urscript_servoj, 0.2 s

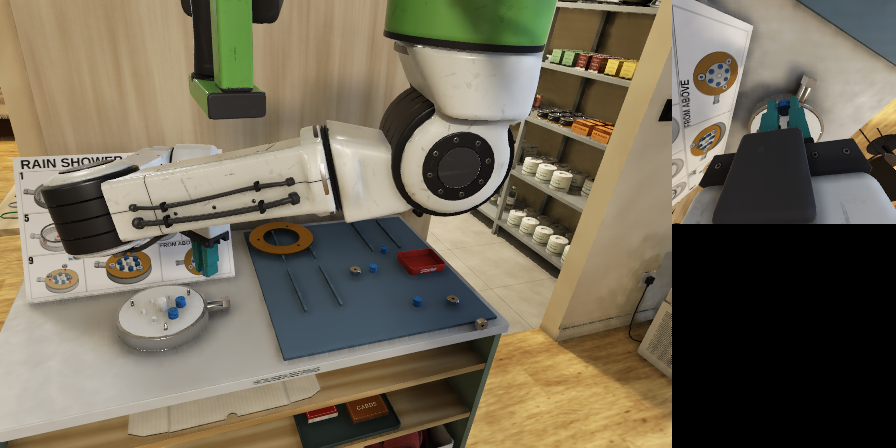R joints -68 75 100 88 -76 -80 39, 782 170 940, -1 0 -100, -88 -48 1, 17. Torso joints 532. Base. Camera -5 287 1463, 78 -41 -47, -43 -90 7
servoj([-1.1944, 1.3171, 1.7535, 1.5355, -1.3248, -1.3886, 0.6796])
rq_move(208)
set_torso([0.532])
set_base([0.000, 0.000, 0.0000])

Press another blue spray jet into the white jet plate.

servoj([-1.2541, 1.3239, 1.7583, 1.4637, -1.3432, -1.3670, 0.8094])
rq_move(232)
set_base([0.000, 0.000, -0.0002])
